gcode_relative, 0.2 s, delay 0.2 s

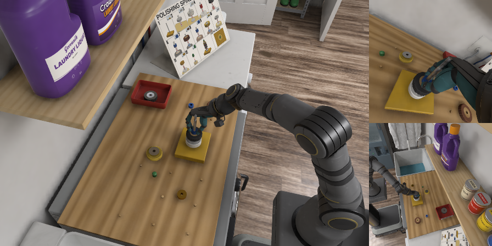R 483 -224 112, 9 22 -97, 94 -35 1, 15, tips 14 26 104, 20 54 105, 5 53 104. Base. Camera 391 407 902, 13 -63 -76, -97 -23 3

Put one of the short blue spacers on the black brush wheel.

G91 G1 X0.1 Y0.0 Z7.7 A0.0 B0.0 C-0.3 S19.7
M100 (thumb) 0.3 -1.8 0.1
M100 (index) 0.1 1.7 0.0
M100 (middle) 0.0 1.0 -0.1
